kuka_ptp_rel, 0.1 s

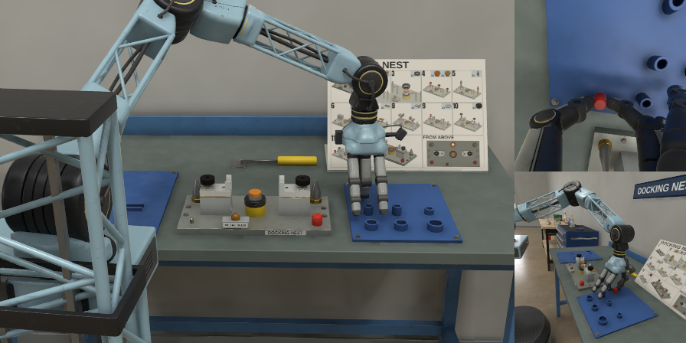R joints 5 61 -58 86 56 64 93, 649 -483 27, 0 0 -100, -98 -20 0, 16, tips 0 -21 174, 30 112 167, 0 18 177, -30 108 170. Torso joints 480. Base. Camera -911 -462 750, 91 13 -40, 14 -99 -1

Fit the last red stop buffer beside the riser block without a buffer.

GRIP(1.7)
SET_index({index_x 0.0, index_y -2.4, index_z 1.8})
